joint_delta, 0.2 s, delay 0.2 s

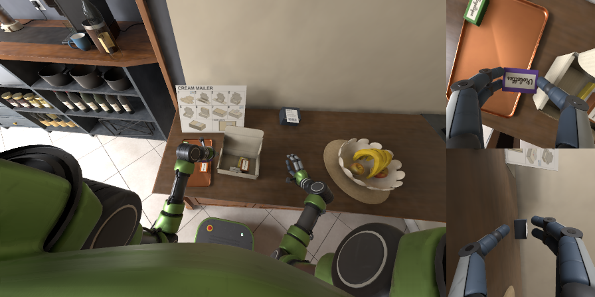R joints 30 -12 104 37 -68 -62, 534 -281 90, 90 41 -12, 11 5 99, 36, tips 0 -27 145, 12 26 147, -12 26 147. L joints -4 -13 125 26 -78 113, 460 171 100, 30 16 -94, 41 -91 -2, 52, tips 0 35 145, 12 -35 146, -12 -35 146. Torso joints 679. Base. Camera 99 12 839, 50 9 -86, 18 -98 0

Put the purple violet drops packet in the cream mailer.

R500500499500500500501t500500500i500500500m500500500 L241564442206591888485t500484496i500514497m500514497 B500500500
